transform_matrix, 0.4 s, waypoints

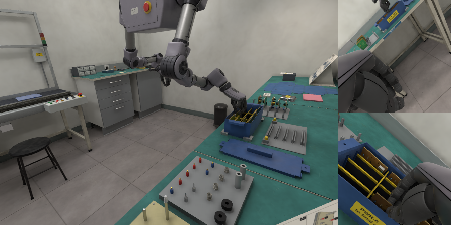R 208 -375 80, 1 -9 -100, 15 -98 9, 0, tips 15 41 124, 21 56 125, 5 54 126, -12 42 56, -28 40 51. L 408 324 121, 5 -9 -99, 10 99 -9, 8, tips 15 -35 124, 21 -58 125, 5 -58 125, -11 -40 66, -27 -38 59. Base. Camera -670 -659 427, 69 62 -36, 65 -76 -6
right matrix: 0.989 0.150 0.009 0.208 0.150 -0.985 -0.086 -0.375 -0.004 0.086 -0.996 0.080; gripper: 0.000; thumb: 0.015 0.041 0.124; index: 0.021 0.056 0.125; middle: 0.005 0.054 0.126; ring: -0.012 0.042 0.056; little: -0.028 0.040 0.051
left matrix: -0.994 0.103 0.047 0.408 0.098 0.991 -0.095 0.324 -0.056 -0.089 -0.994 0.121; gripper: 0.008; thumb: 0.015 -0.035 0.124; index: 0.021 -0.058 0.125; middle: 0.005 -0.058 0.125; ring: -0.011 -0.040 0.066; little: -0.027 -0.038 0.059
base: 0.000 0.000 0.000

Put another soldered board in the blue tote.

right matrix: 0.989 0.149 0.009 0.208 0.150 -0.985 -0.086 -0.374 -0.004 0.087 -0.996 0.080; gripper: 0.007; thumb: 0.015 0.036 0.123; index: 0.021 0.060 0.125; middle: 0.005 0.058 0.125; little: -0.027 0.039 0.052
left matrix: -0.994 0.103 0.047 0.407 0.098 0.991 -0.094 0.324 -0.056 -0.089 -0.994 0.121; thumb: 0.015 -0.036 0.124; index: 0.021 -0.059 0.125; little: -0.028 -0.038 0.059
